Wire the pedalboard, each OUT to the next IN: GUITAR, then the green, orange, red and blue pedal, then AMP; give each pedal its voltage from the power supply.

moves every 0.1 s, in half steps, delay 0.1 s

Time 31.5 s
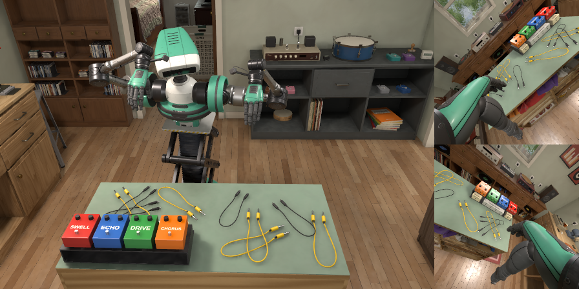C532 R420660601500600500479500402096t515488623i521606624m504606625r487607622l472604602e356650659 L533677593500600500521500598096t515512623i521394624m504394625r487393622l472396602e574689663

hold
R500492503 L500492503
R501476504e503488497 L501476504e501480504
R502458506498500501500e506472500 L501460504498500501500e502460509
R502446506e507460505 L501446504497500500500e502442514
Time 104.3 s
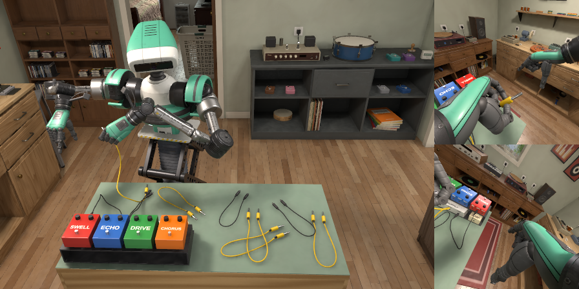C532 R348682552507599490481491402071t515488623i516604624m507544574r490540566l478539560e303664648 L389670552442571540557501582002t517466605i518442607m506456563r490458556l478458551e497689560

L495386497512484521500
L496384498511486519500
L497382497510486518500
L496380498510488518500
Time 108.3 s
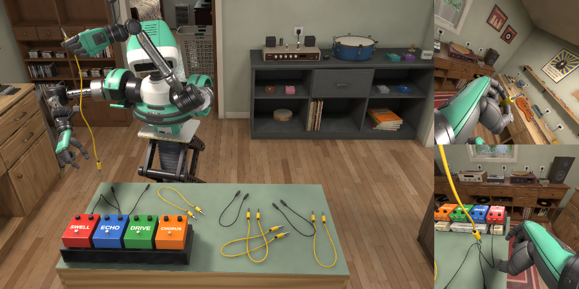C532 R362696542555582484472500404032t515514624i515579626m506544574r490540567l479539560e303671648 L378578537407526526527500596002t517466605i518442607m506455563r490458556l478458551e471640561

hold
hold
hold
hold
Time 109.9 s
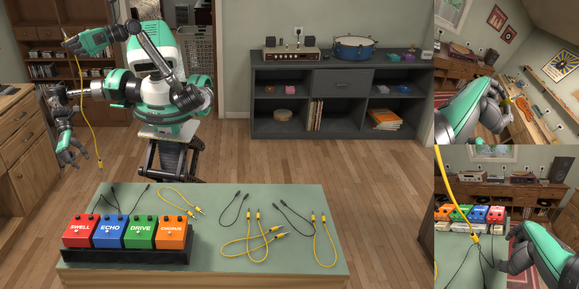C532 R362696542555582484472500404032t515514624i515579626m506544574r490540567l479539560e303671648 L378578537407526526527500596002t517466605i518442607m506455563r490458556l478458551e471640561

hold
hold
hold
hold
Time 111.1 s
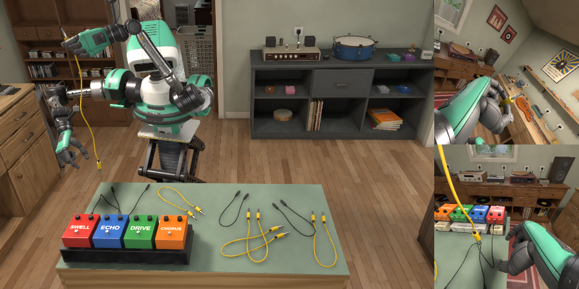C532 R362696542555582484472500404032t515514624i515579626m506544574r490540567l479539560e303671648 L378578537407526526527500596002t517466605i518442607m506455563r490458556l478458551e471640561

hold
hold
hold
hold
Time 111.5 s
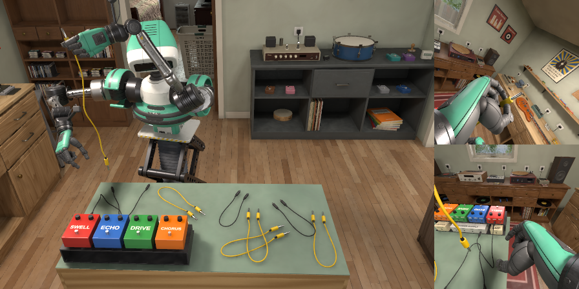C532 R362696542555582484472500404032t515514624i515579626m506544574r490540567l479539560e303671648 L378578537407526526527500596002t517466605i518442607m506455563r490458556l478458551e471640561

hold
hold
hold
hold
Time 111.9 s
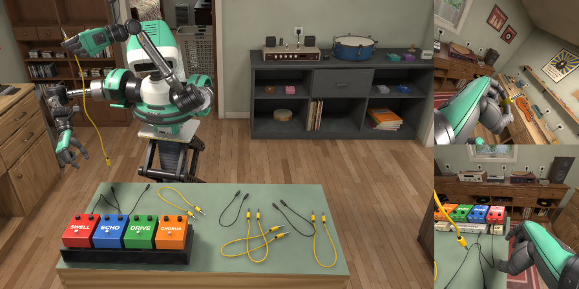C532 R362696542555582484472500404032t515514624i515579626m506544574r490540567l479539560e303671648 L378578537407526526527500596002t517466605i518442607m506455563r490458556l478458551e471640561

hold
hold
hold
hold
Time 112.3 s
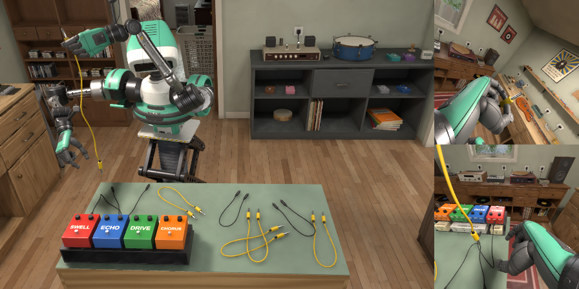C532 R362696542555582484472500404032t515514624i515579626m506544574r490540567l479539560e303671648 L378578537407526526527500596002t517466605i518442607m506455563r490458556l478458551e471640561

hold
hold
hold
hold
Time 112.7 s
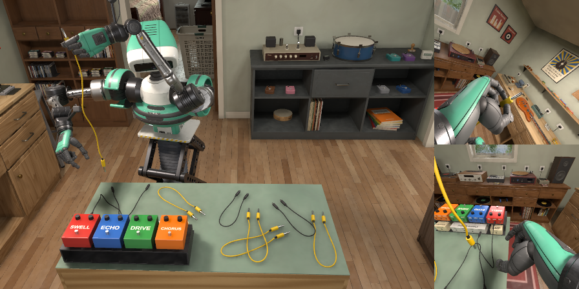C532 R362696542555582484472500404032t515514624i515579626m506544574r490540567l479539560e303671648 L378578537407526526527500596002t517466605i518442607m506455563r490458556l478458551e471640561

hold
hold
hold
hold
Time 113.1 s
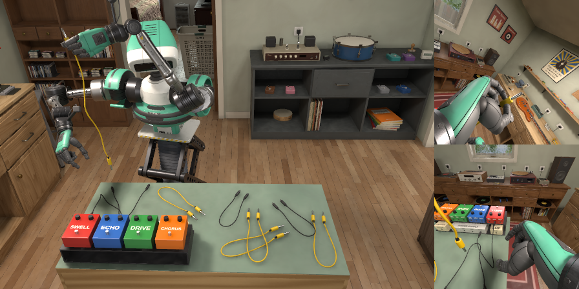C532 R362696542555582484472500404032t515514624i515579626m506544574r490540567l479539560e303671648 L378578537407526526527500596002t517466605i518442607m506455563r490458556l478458551e471640561

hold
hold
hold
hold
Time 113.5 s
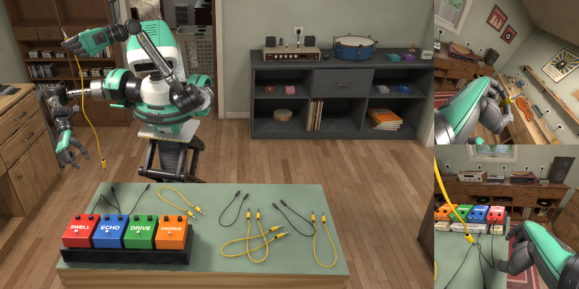C532 R362696542555582484472500404032t515514624i515579626m506544574r490540567l479539560e303671648 L378578537407526526527500596002t517466605i518442607m506455563r490458556l478458551e471640561

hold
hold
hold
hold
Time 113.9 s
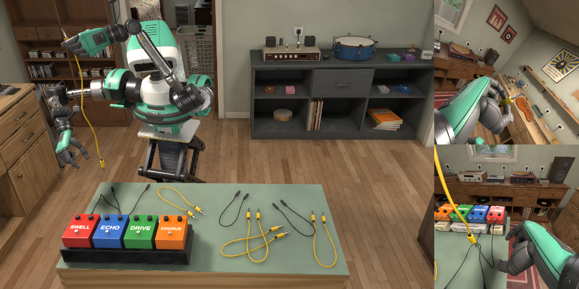C532 R362696542555582484472500404032t515514624i515579626m506544574r490540567l479539560e303671648 L378578537407526526527500596002t517466605i518442607m506455563r490458556l478458551e471640561

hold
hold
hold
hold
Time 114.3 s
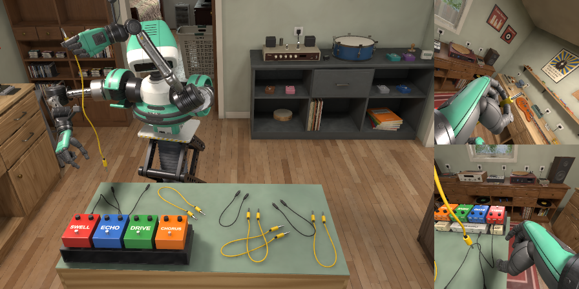C532 R362696542555582484472500404032t515514624i515579626m506544574r490540567l479539560e303671648 L378578537407526526527500596002t517466605i518442607m506455563r490458556l478458551e471640561

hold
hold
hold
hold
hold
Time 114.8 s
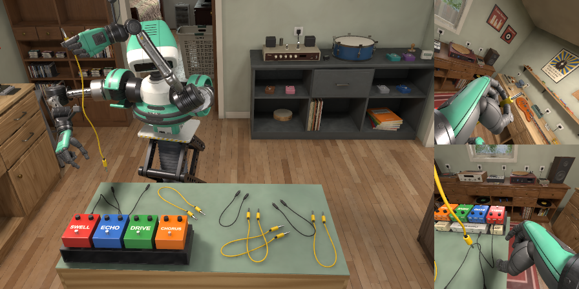C532 R362696542555582484472500404032t515514624i515579626m506544574r490540567l479539560e303671648 L378578537407526526527500596002t517466605i518442607m506455563r490458556l478458551e471640561

R521496500t500502500i500498500
R543492498500498500500t500507500i500493499m500500499r500500498l500500499
R564490492t500501500i500499500m500499500r500500499 Lt501495498i502508496m500499500r500499499
R576490488503500500500t500508499i500493499m500500499r500500499l500500499
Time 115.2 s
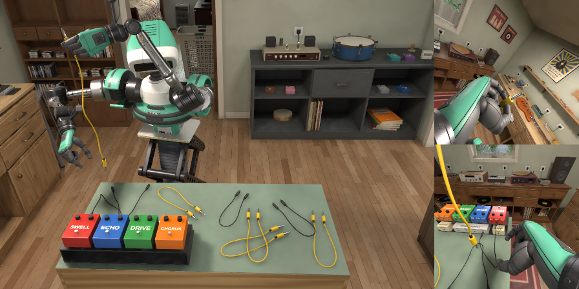C532 R366695542556582485473500404028t515516624i515576625m506544574r490540566l479539560e304671646 L378578537407526526527500596002t517466605i518442607m506455563r490458556l478458551e471640561

R574494485t500501500i500499500m500500501r500500501l501500500e516496439
R561496485t500505500i500495500m500500499r499500500
R543498489t501512498i501488498m500500497r500501498l500500498
R528498492t500502500i500498500m499500500r500501500l500500501
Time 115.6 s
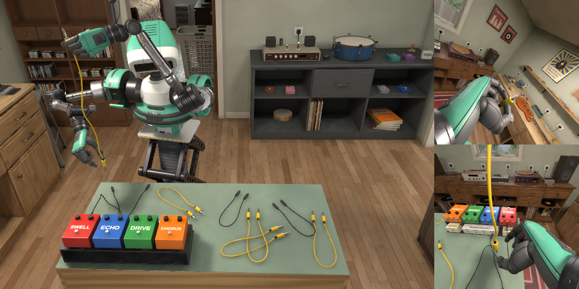C532 R382694538556582486473502404020t515522624i516571625m506543573r490540566l479539559e307671632 L378578537407526526527500596002t517466606i520442607m506455563r490457556l478458551e471640561

R515498496t499496501i499506501m500500502r500500501l500500501
Rm500500502
hold
Ri500501500
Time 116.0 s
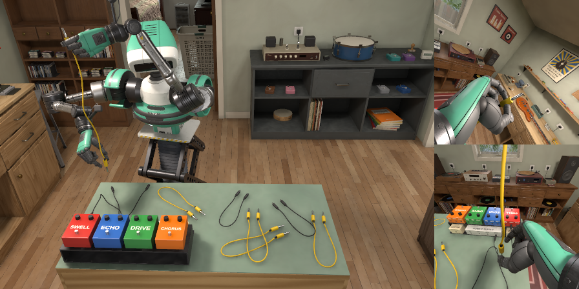C532 R385694538555582486473502404021t515522624i515572626m506543574r490540566l479539560e308672631 L378578537407526526527500596002t517466606i520442607m506455563r490457556l478458551e471640561

Rt500499500
hold
hold
hold
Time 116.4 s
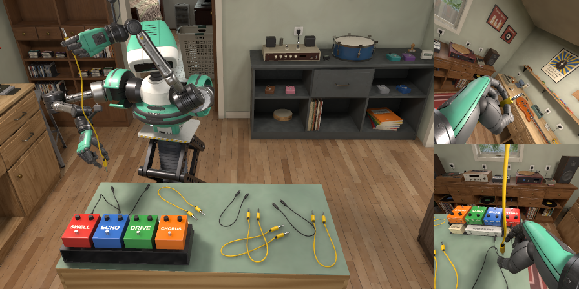C532 R385694538556582486473502404023t515520624i515573626m506543574r490540566l479539560e308672631 L378578537407526526527500596002t517466606i520442607m506455563r490457556l478458551e471640561

hold
hold
hold
hold
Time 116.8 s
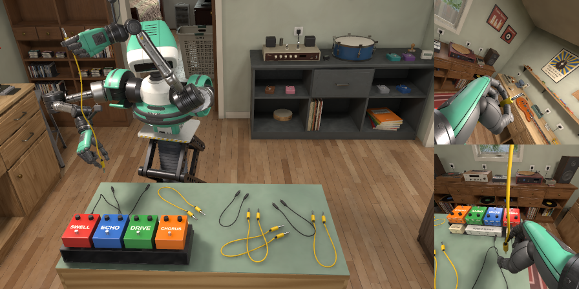C532 R385694538556582486473502404023t515520624i515573626m506543574r490540566l479539560e308672631 L378578537407526526527500596002t517466606i520442607m506455563r490457556l478458551e471640561

hold
hold
hold
hold
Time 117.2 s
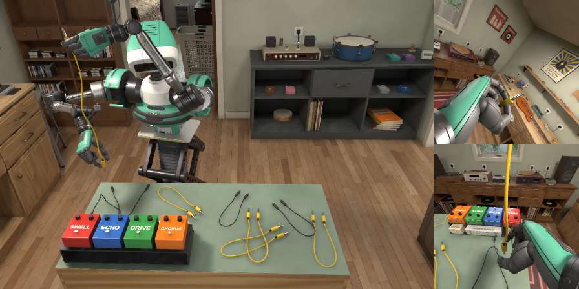C532 R385694538556582486473502404023t515520624i515573626m506543574r490540566l479539560e308672631 L378578537407526526527500596002t517466606i520442607m506455563r490457556l478458551e471640561

hold
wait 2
Rt501503500i500496500
Rt501507499i501493499r500500499l500500499
Rt500503500i500497500r500500501l501500500
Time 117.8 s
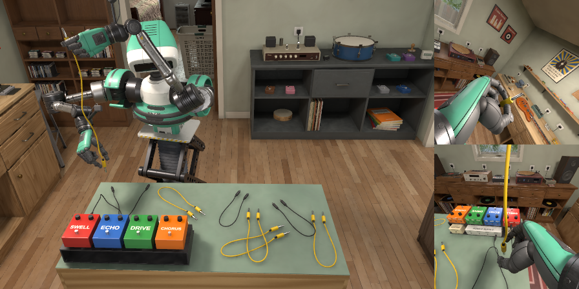C532 R385694538556582486473502404018t515523624i516570625m506543574r490540566l479539559e308672631 L378578537407526526527500596002t517466606i520442607m506455563r490457556l478458551e471640561

Rt500507499i500493499m500500499r500500499l500500499
Rt499501500i499499500m500500501r500500501l500500501 Lt501494497
Rt500502500i500497500m500501500r500500499l500500501
Rt501508498i501492498m500500498r500500498l500500498
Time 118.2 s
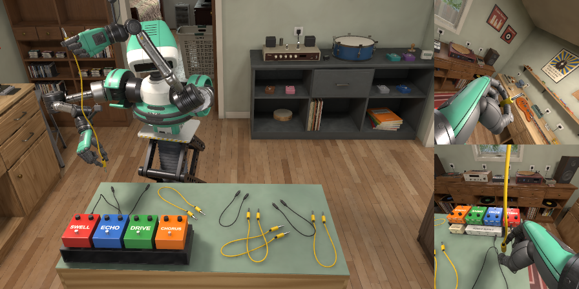C532 R385694538556582486473502404013t515527624i515566625m506543574r490540566l479539560e308672631 L378578537407526526527500596002t517466606i520442607m506455563r490457556l478458551e471640561

Rt500502500i500498500m500501500r500501500l500500499
Rt500497501i499503501m500500501r500500501l501500500
hold
Rl500500501
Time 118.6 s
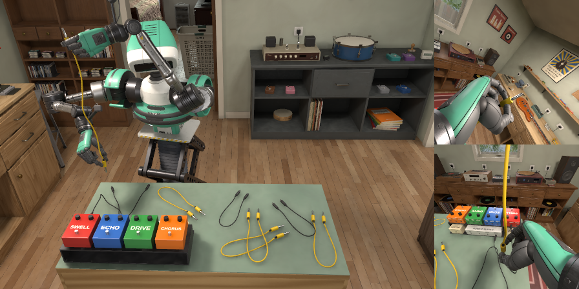C532 R385694538556582486473502404011t515528624i515565625m506544574r490540566l479539559e308672631 L378578537407526526527500596002t517466606i520442607m506455563r490457556l478458551e471640561

Rt500499500
hold
hold
hold
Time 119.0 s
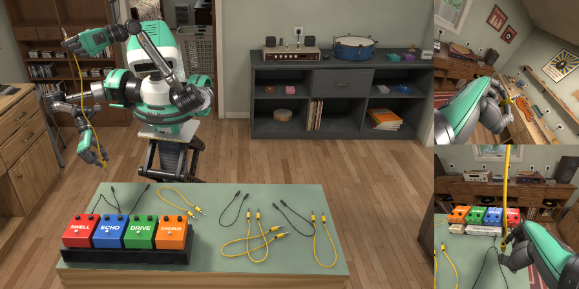C532 R385694538556582486473502404014t515527624i515566626m506544574r490540566l478539560e308672631 L378578537407526526527500596002t517466606i520442607m506455563r490457556l478458551e471640561

hold
hold
R503500500
R504498499 Lt502494497
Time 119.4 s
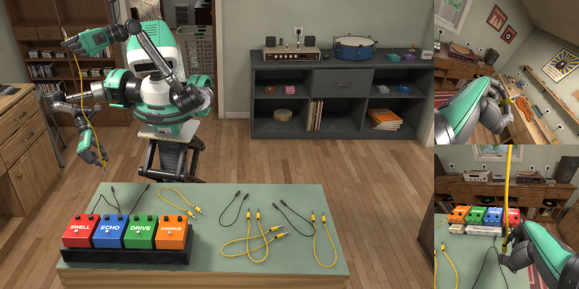C532 R385694538556582486473502404014t515526624i515566626m506544574r490540566l478539560e308672631 L378578537407526526527500596002t517466606i520442607m506455563r490457556l478458551e471640561

hold
hold
hold
hold
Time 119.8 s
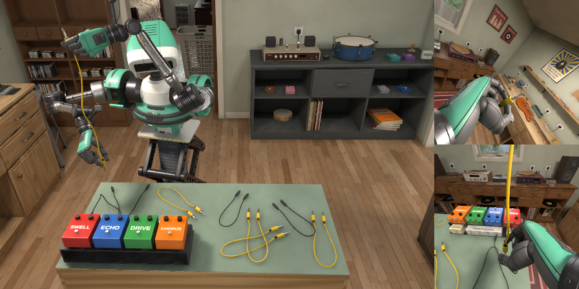C532 R386694537556582486473502404014t515526624i515566626m506544574r490540566l478539560e308672630 L378578537407526526527500596002t518466606i520442607m506455563r490457556l478458551e471640561

hold
hold
hold
hold
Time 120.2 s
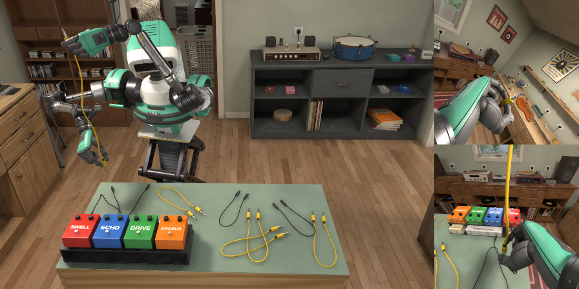C532 R385694537556582486473502404014t515526624i515566626m506544574r490540566l478539560e308672630 L378578537407526526527500596002t518466606i520442607m506455563r490457556l478458551e471640561

hold
hold
R498500501
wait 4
R498498501
hold
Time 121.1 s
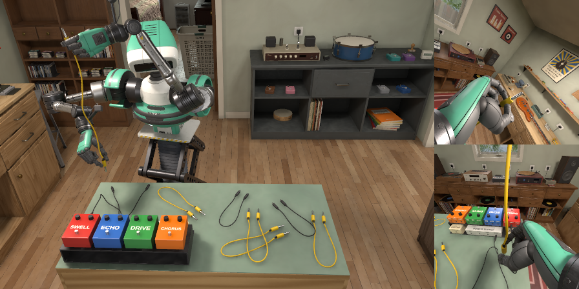C532 R385694538556582486473502404014t515526624i515566626m506544574r490540566l478539560e308672630 L378578537407526526527500596002t518466606i520442607m506455563r490457556l478458551e471640561

hold
hold
Rt500505500i501494500
hold
Rt500505500i501493500
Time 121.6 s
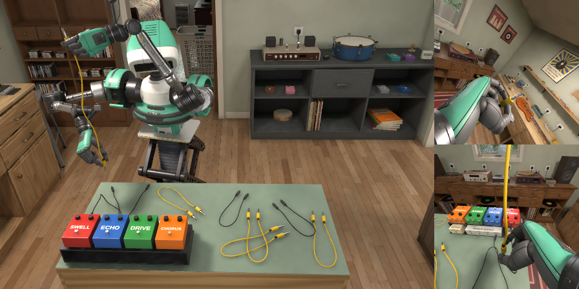C532 R385694538556582486473502404010t515529624i516564626m506544574r490540566l478539560e308672631 L378578537407526526527500596002t518466606i520442607m506455563r490457556l478458551e471640561

Rt500504500i500494500
Rt500504500i500494500
Rt500501500i500497499
Rt500506498i501493497m500500499r500500499l501500499
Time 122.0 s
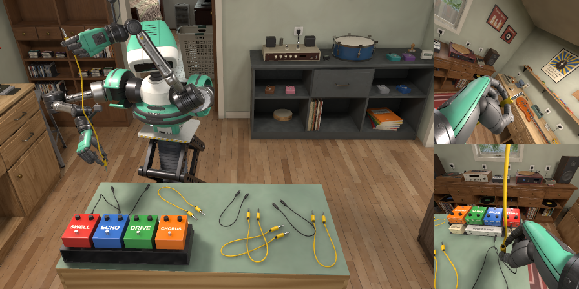C532 R385694538556582486473502404004t515532625i516558627m506544574r490540566l478539560e308672631 L378578537407526526527500596002t518466606i520442607m506455563r490457556l478458551e471640561

Rt501512496i502488495m500500497r500500497l501500497
Rt501515495i502486495
Rm500500497r500500497l501500497
Rm500500497r500500497l501501497
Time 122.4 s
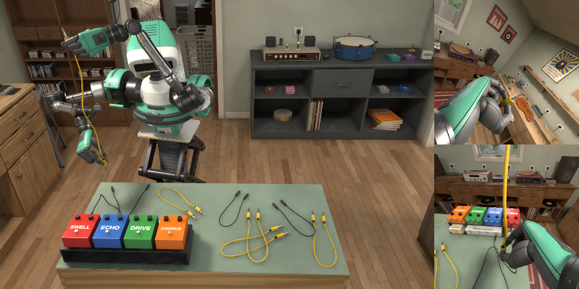C532 R385694538556582486473502404002t515533624i516557625m506544572r490540563l479539557e308672631 L378578537407526526527500596002t518466606i520442607m506455563r490457556l478458551e471640561

Ri503486495m500500497r500500497
Rm500500497r500500497l500500498
Rm500500497r500501497l500500498
hold
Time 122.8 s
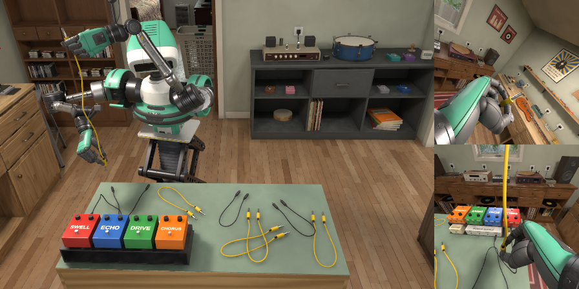C532 R385694538556582486473502404002t515534624i517557626m506544568r490540560l479540554e308672631 L378578537407526526527500596002t518466606i520442607m506455563r490457556l478458551e471640561

Rt502514496m500500497r500501498l500501498
hold
Rt503511496i501488495m500500497r499501498l500501499
Rt502506498i499493497m500501498l500501499 L504502499
